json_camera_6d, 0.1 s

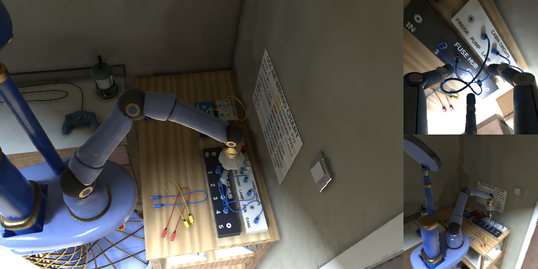R 113 144 1276, 6 56 82, 49 71 -52, 66, tips 0 -41 147, 35 20 147, -36 21 147. Base. Camera 2098, 4 -56 -83
{"arm": {"position": [0.113, 0.144, 1.276], "rotation": [0.872, -0.430, 0.235, 0.487, 0.705, -0.516], "gripper": 0.066, "thumb": [0.000, -0.041, 0.147], "index": [0.035, 0.020, 0.147], "middle": [-0.036, 0.021, 0.147]}, "base": [0.000, 0.000, 0.000]}

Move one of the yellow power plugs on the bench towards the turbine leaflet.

{"arm": {"position": [0.095, 0.152, 1.261], "rotation": [0.974, -0.213, 0.079, 0.219, 0.782, -0.584], "gripper": 0.065, "thumb": [0.000, -0.041, 0.147], "index": [0.035, 0.020, 0.147], "middle": [-0.035, 0.021, 0.147]}, "base": [0.000, 0.000, 0.000]}
